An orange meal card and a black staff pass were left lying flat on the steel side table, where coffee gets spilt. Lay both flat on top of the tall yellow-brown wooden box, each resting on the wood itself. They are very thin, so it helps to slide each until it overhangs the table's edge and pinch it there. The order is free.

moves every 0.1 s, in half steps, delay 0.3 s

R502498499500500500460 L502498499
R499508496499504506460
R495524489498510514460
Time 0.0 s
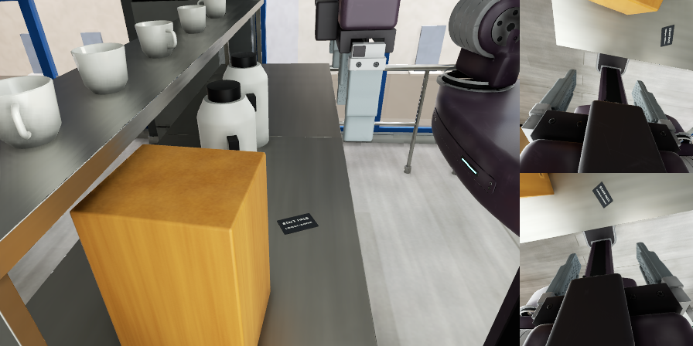C531 R532542413500600500511500599094e592450418 L524542345500600500511500599094e581449326

R491542484496516522467
R489552481494518526500
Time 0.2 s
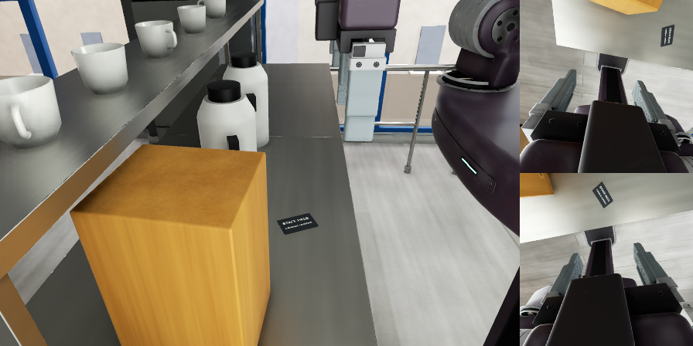C531 R532542413500600500511500599086e592450418 L524542345500600500511500599094e581449326

R489560481492520530500
R487562482490522531500
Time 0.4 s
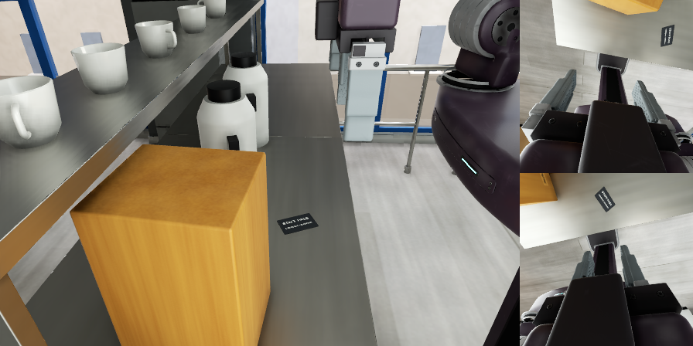C531 R531545412494600499515502599031e592450418 L524541345500600500511500599094e581449326

R486564483488522531500
R487564485486522529500
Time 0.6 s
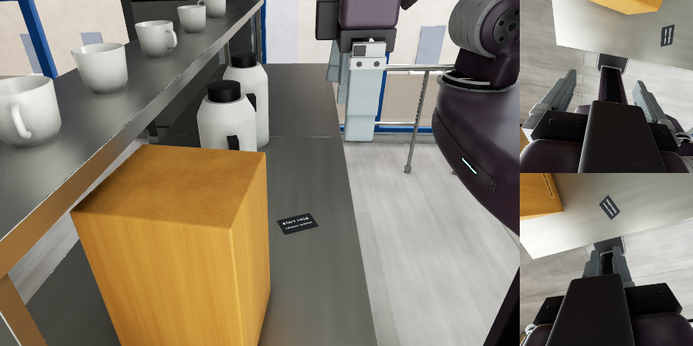C531 R530551410484599498522505597022e592450417 L524541345500600500511500599094e581449326

R485564489485522528500e454526491 Le500498500
R483562490484524526500e444536490
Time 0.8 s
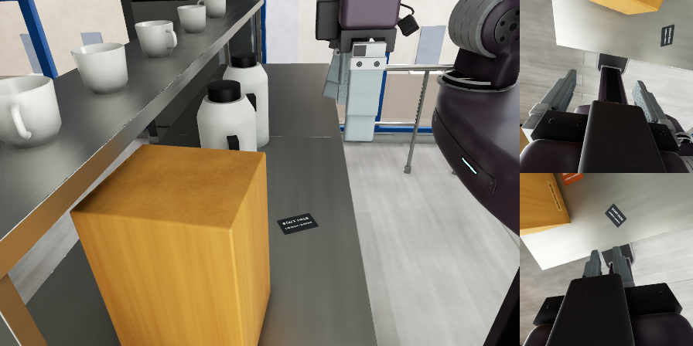C531 R529558408474596497529511595022e590451417 L524541345500600500511500599094e581449326

R483562493482524527500e433544489 Le502502499
R482564495480522527500
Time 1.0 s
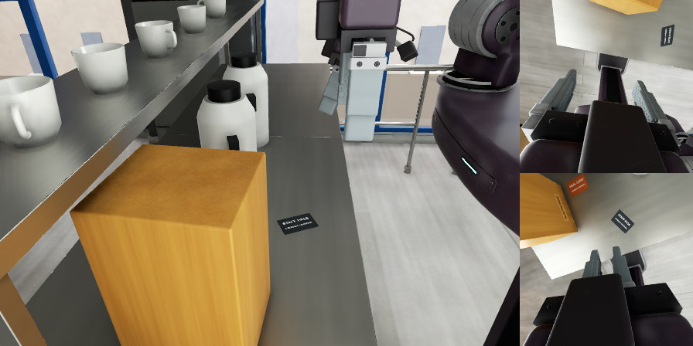C531 R527565407464593494534519592022e586452416 L524541345500600500511500599094e581449326

R480570499477518526500
R478576501476514525500
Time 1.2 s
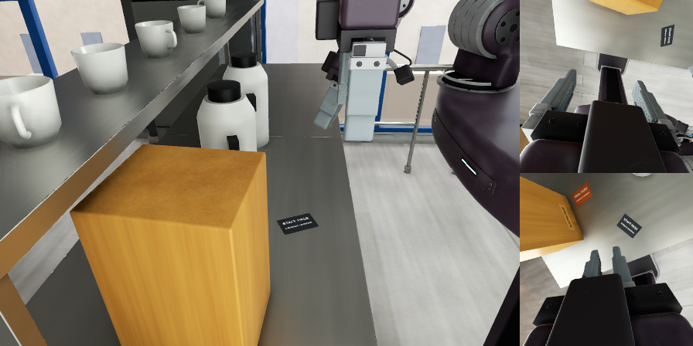C531 R525572406455589493540527587022e580456415 L524541345500600500511500599094e581450326

R478580503472512522500
R477582509468510520500 L501500502
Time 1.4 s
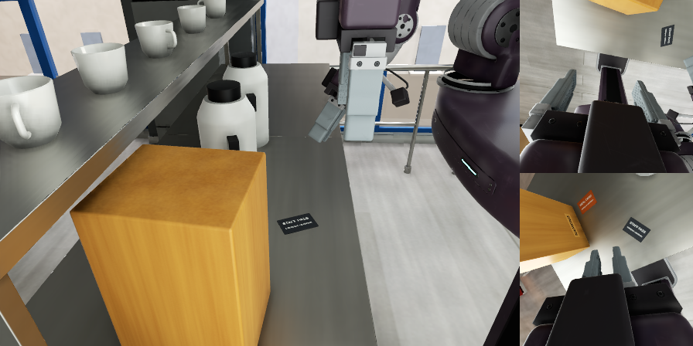C531 R523579406447584490544537582022e572461414 L524541344500600500511500599094e581450326

R479580515466506517500
R482578520464504515500
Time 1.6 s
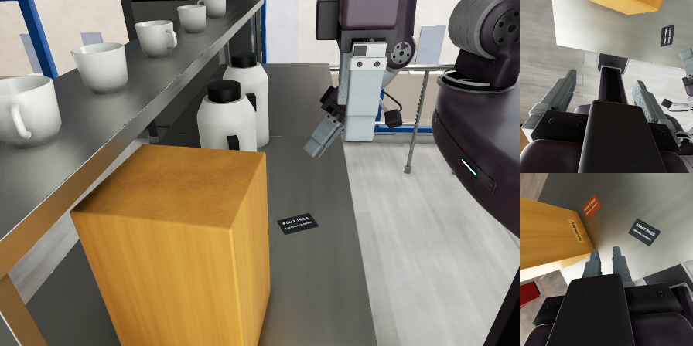C531 R520587406440578486544547576022e561470414 L524541344500600500511500599094e581450326

R483578524464500511500
R484580529463498507500
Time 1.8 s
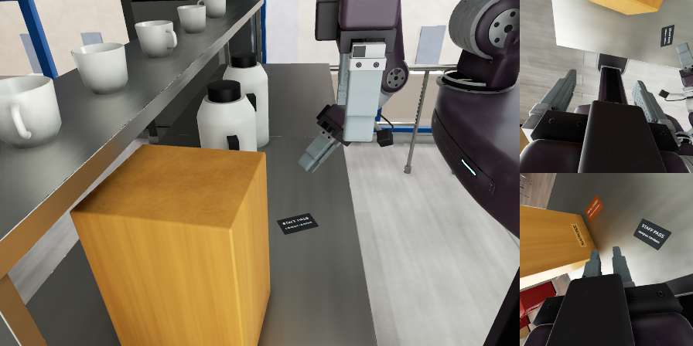C531 R517596407434572479543559569022e550482418 L524542344500600500511500599094e581450326

R486578532461494501500
R489574532462490495500
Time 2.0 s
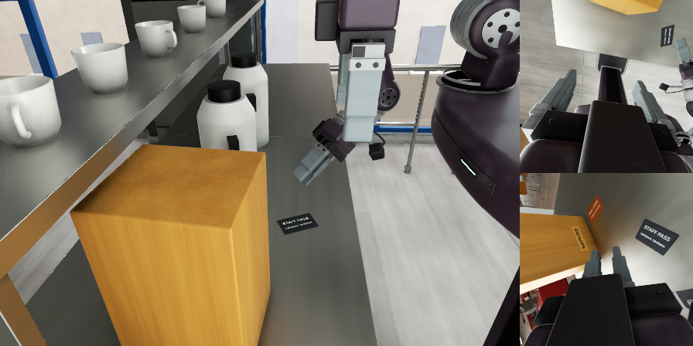C531 R515604409430566471540569560022e544495426 L524542345500600500511500599094e581450326

R494562529470488492500
R497550524478490489500
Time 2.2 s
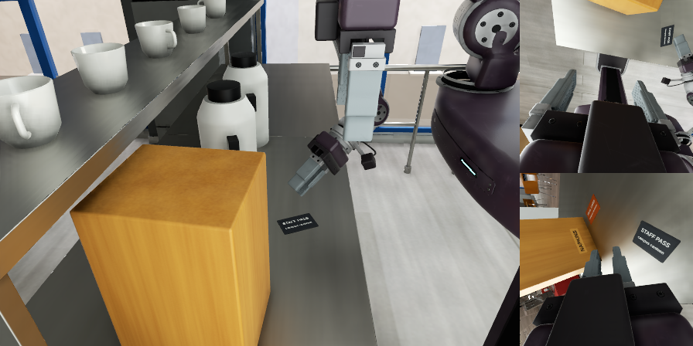C531 R513612412430560462538577551022e541507436 L524542345500600500511500599094e581450326

R500532517486494490500
hold
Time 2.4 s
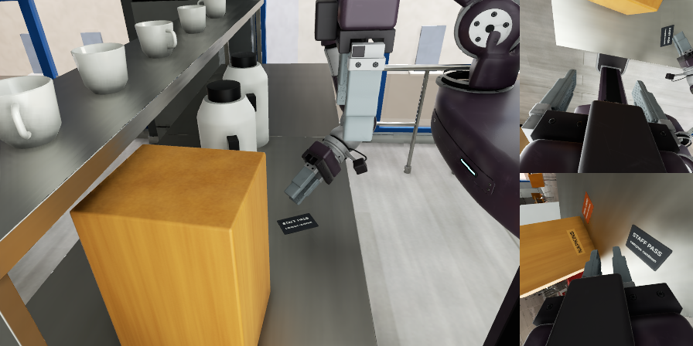C531 R511620415433556451538582542022e541518447 L524542345500600500511500599094e581450326

hold
hold
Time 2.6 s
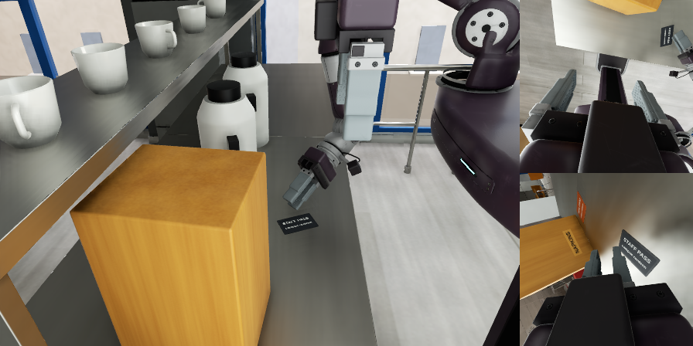C531 R511625417437554445540584537022e541524453 L524542345500600500511500599094e581450326

hold
hold
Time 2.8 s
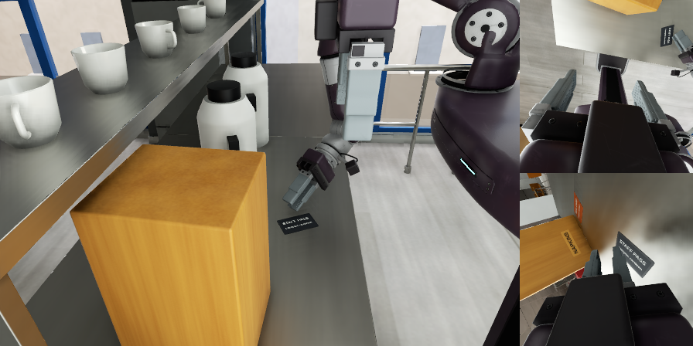C531 R511625418437554444541584536022e541526455 L524542345500600500511500599094e581450326

hold
R503498498
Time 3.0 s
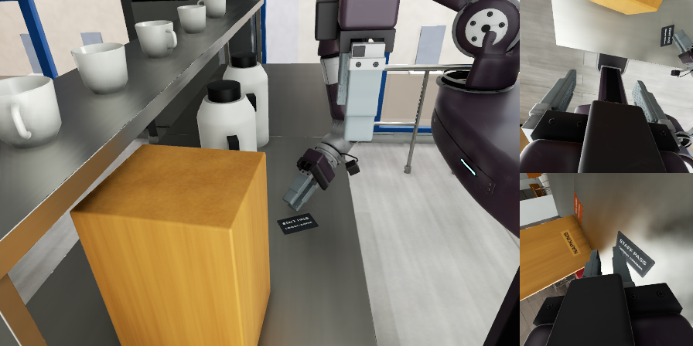C531 R511625418437554444541584536022e541525455 L524542345500600500511500599094e581450326

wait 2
R500500497
R490518485
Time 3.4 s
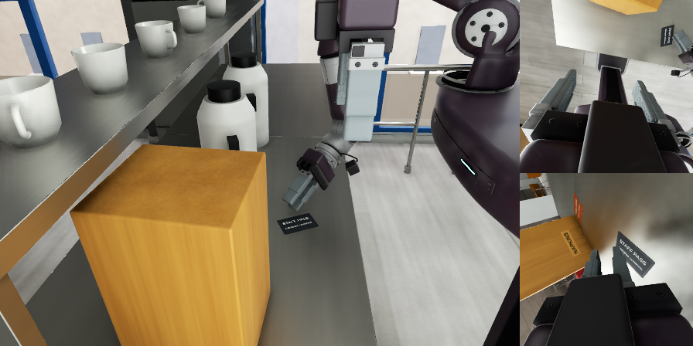C531 R511625418437554444541584536022e541525455 L524542345500600500511500599094e581450326

R479536473501498502500
R484538477
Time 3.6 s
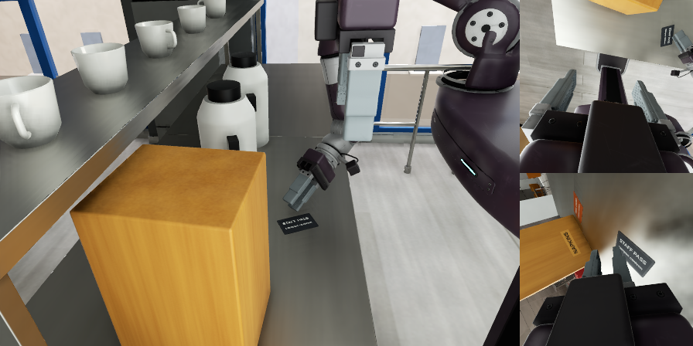C531 R511625418437554444541584536022e541525455 L524542345500600500511500599094e581450326

R497526490
R512512496
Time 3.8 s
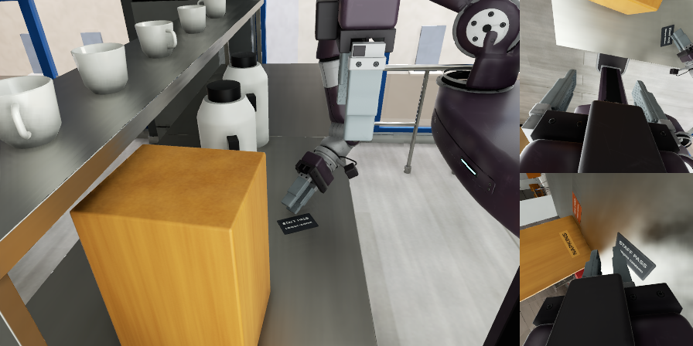C531 R510628416438554444541584536022e540527454 L524542345500600500511500599094e581450326

R523504498
R538504495
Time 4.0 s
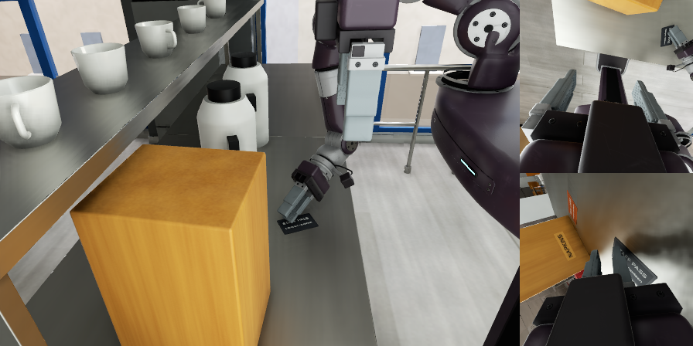C531 R508632414438554444540584537022e538531451 L524542345500600500511500599094e581450326

R549504493500500497500
R556504490
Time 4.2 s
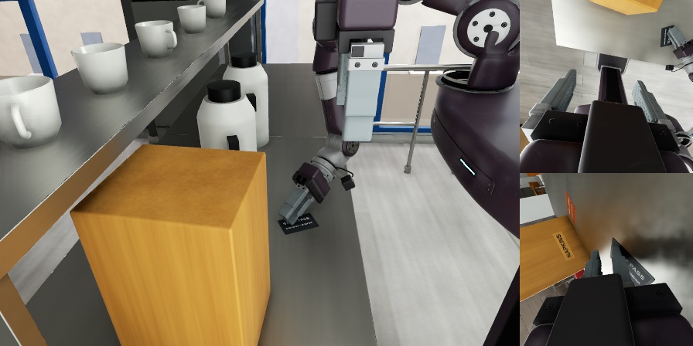C531 R509632414437554444539584537021e539533451 L524542345500600500511500599094e581450326

R557504491
R559504490
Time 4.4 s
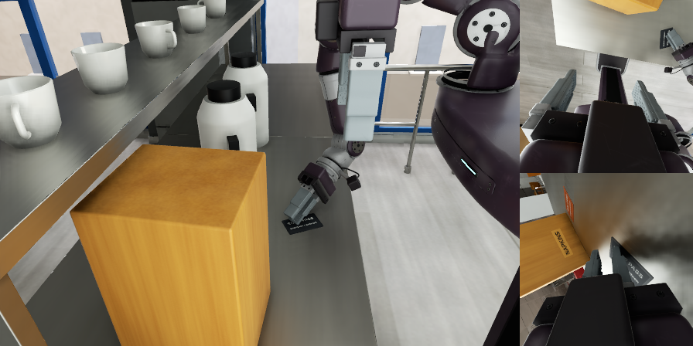C531 R512632414437554444539584537021e540533452 L524542345500600500511500599094e581450326

R560504492
R560504492
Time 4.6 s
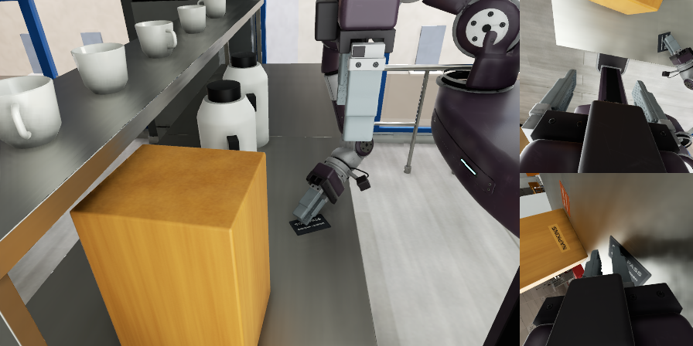C531 R518632413437554444540584537021e542534454 L524542345500600500511500599094e581450326

R556504492
R554504494
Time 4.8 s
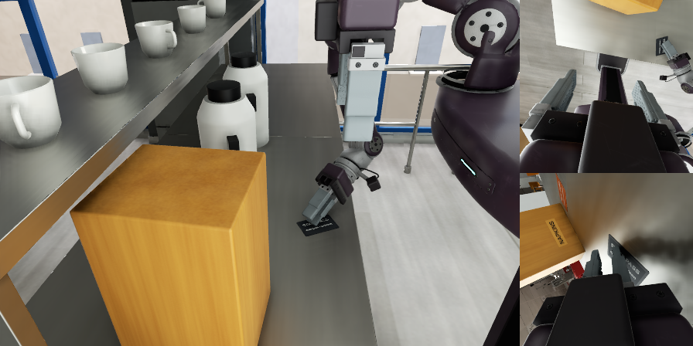C531 R523632412437554444540584537021e544535456 L524542345500600500511500599094e581450326

R553502492
R544502493
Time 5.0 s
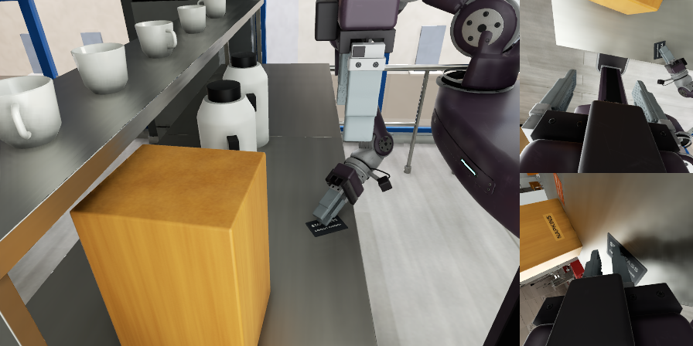C531 R529632412437554444539584536021e548536459 L524542345500600500511500599094e581450326

R534502493
R519502496
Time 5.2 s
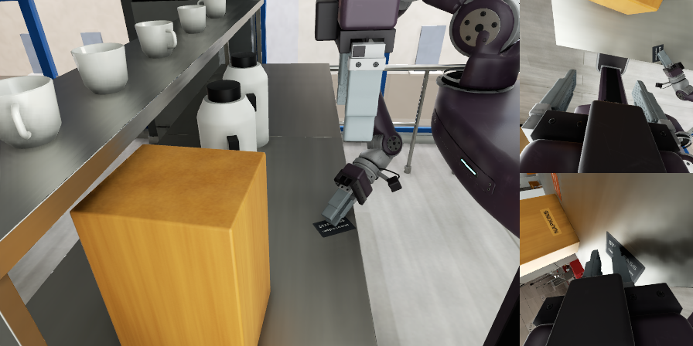C531 R534632412437554444540584536021e552537462 L524542345500600500511500599094e581450326

hold
hold
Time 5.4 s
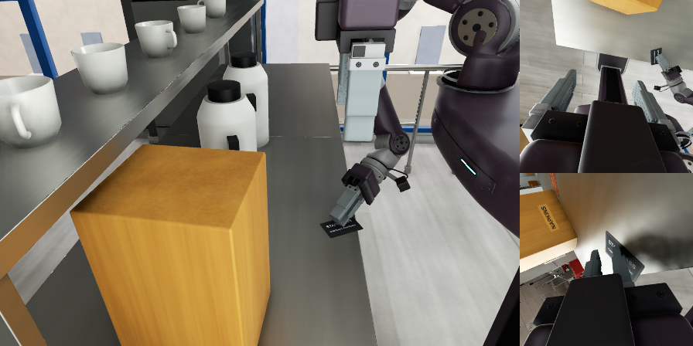C531 R538632411437554444540584536021e556538465 L524542345500600500511500599094e581450326

hold
R517500496
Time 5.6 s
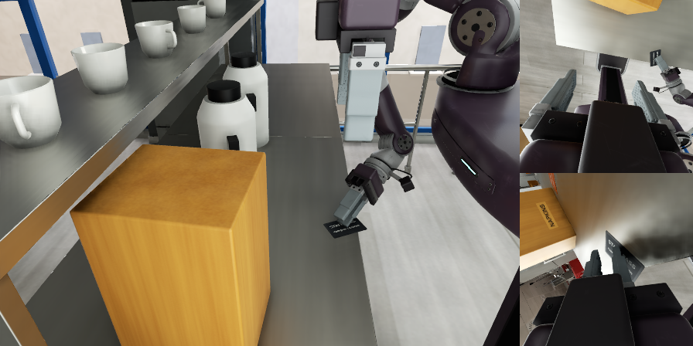C531 R540632411437554444540584536022e558539466 L524542345500600500511500599094e581450326

R527502493e533504509
R525502494e530506508
R515500497
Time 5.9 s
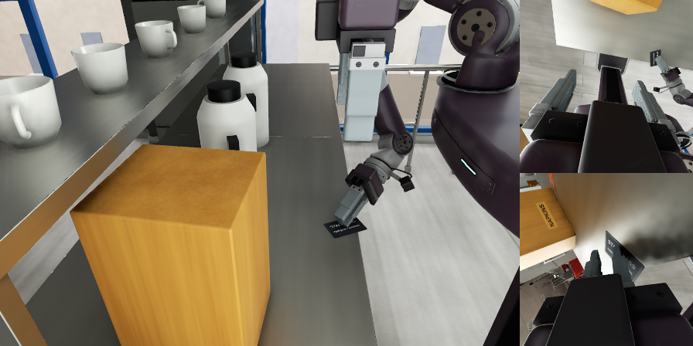C531 R540632411437554444540584537022e558539466 L524542345500600500511500599094e581450326

R509490499498500501500
R511480502495500506500
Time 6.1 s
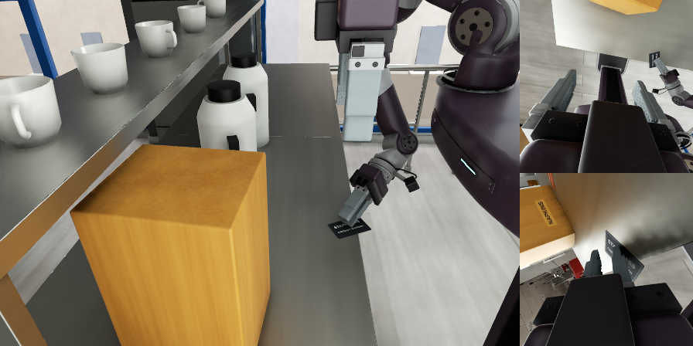C531 R543632411437554444540584536021e561539467 L524541345500600500511500599094e581450326

R534478510486500515500
R559482517477500523500
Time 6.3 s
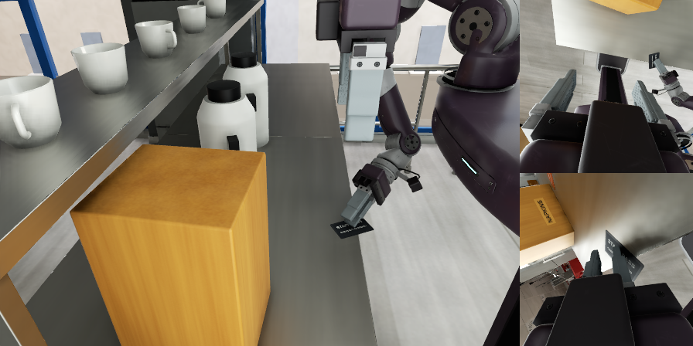C531 R544632411437554444540584536022e563539468 L524542345500600500511500599094e581449327

R575492520475500527500
R575506520475498527500
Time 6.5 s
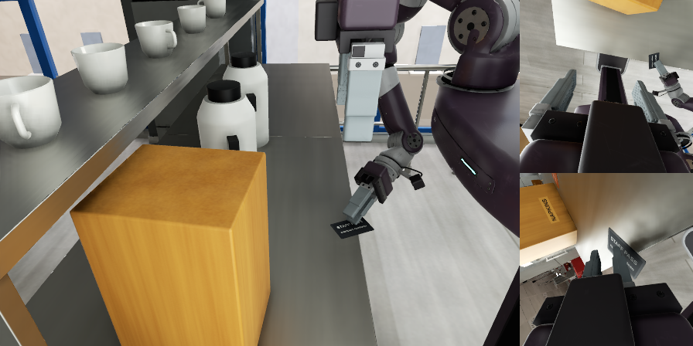C531 R545630411436551443537586534022e566539470 L524542345500600500511500599094e581449326

R555534515475498527500
R526552506475498527500
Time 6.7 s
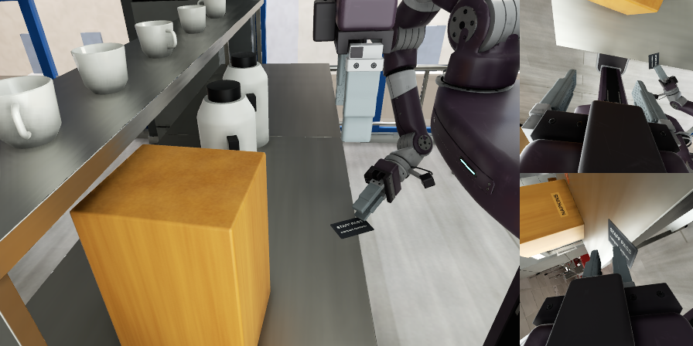C531 R552628413431539439529592526022e582543478 L524542345500600500511500599094e581449327

R494542495474496526500
R469522488476498525500
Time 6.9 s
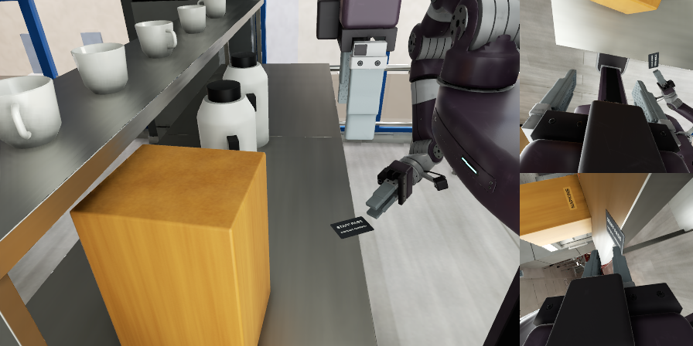C531 R559629416427526436519596518022e601550481 L525541345500600500511500599094e581449326

R462506485486500515500
R468500486495500506500
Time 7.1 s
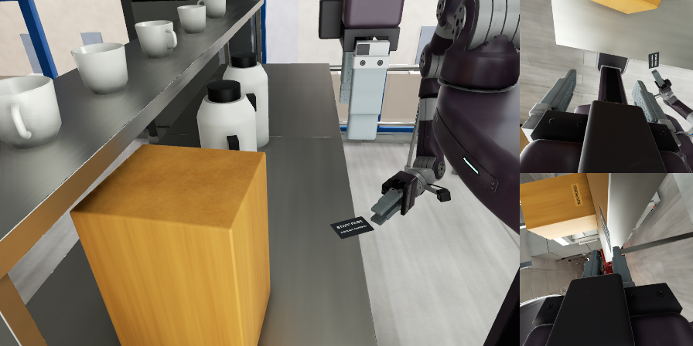C531 R561634416426516435511599512022e609561479 L525541345500600500511500599094e581449326

R481498491
hold
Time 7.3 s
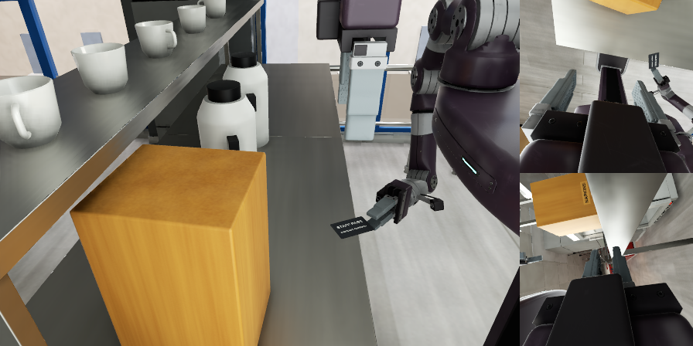C531 R557637415426501433501600501022e604570476 L524541345500600500511500599094e581449326

hold
R502498499
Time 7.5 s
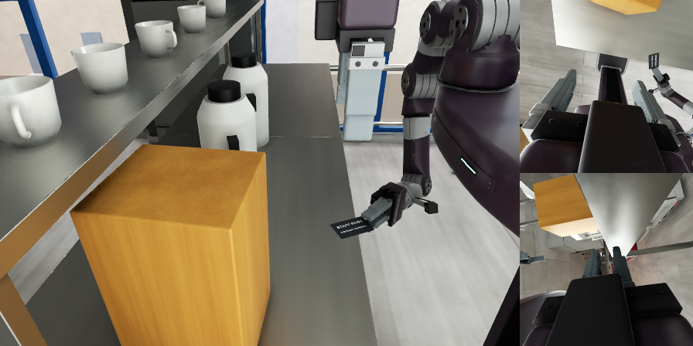C531 R554637414426500433499600500022e599572475 L524542345500600500511500599094e581449326

R502498499500500500478
hold
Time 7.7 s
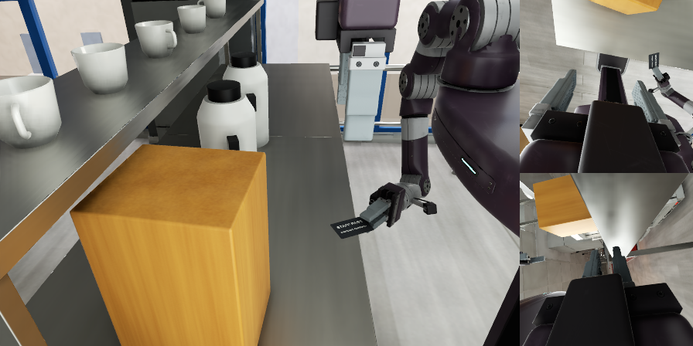C531 R554637414426500433499600500022e597572475 L524542345500600500511500599094e581449326

hold
hold
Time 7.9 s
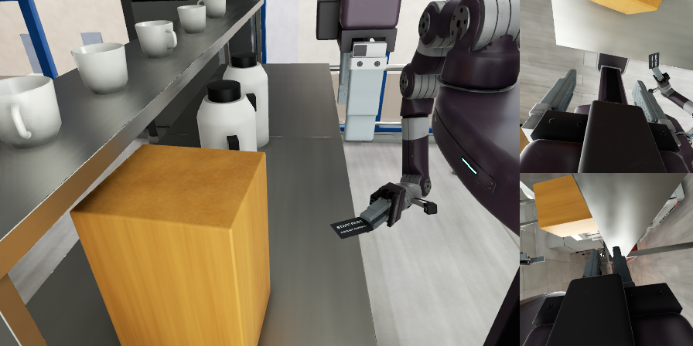C531 R554637414426500433499600500022e598572475 L524541345500600500511500599094e581449326

R499498498
R499488498
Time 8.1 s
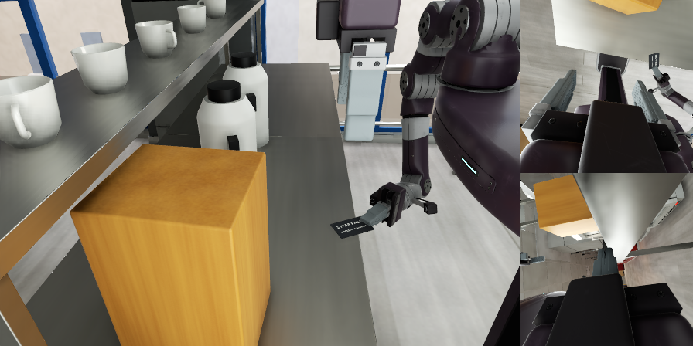C531 R554637414426500433499600500000e598572475 L524541345500600500511500599094e581449326

R496474498
R483454500
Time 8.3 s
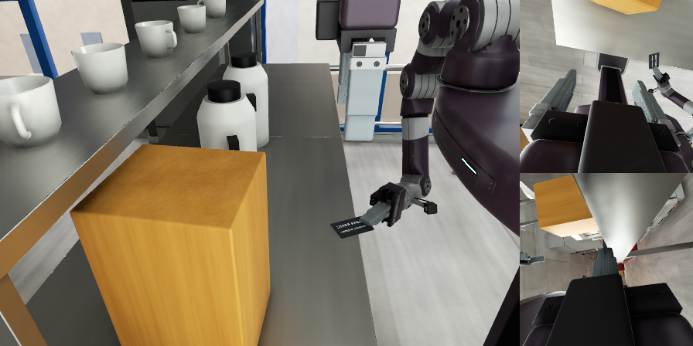C531 R554637414426500433499600500000e598572475 L524541345500600500511500599094e581449326

R468438500500498500500
R454420501500492500500
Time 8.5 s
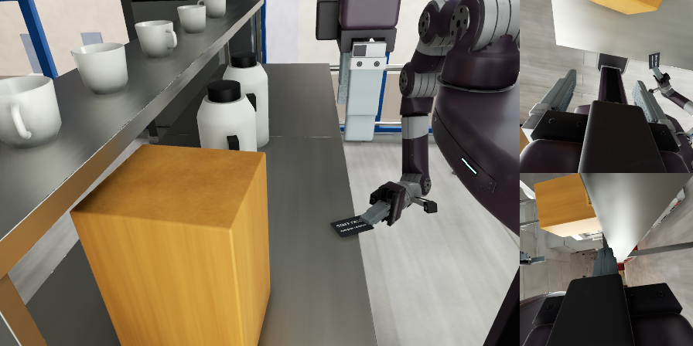C531 R554635414426500433500600500000e597571475 L524541345500600500511500599094e581449326

R443406499500488500500
R438400495500484500500
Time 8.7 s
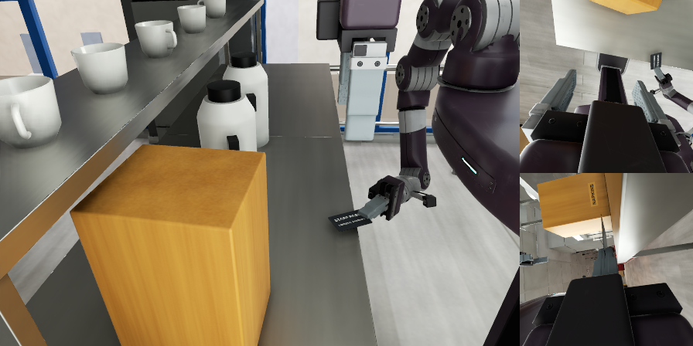C531 R552630414426500433500600500000e595568477 L525541345500600500511500599094e581449326

R437400491498484501500
R436400486498482501500
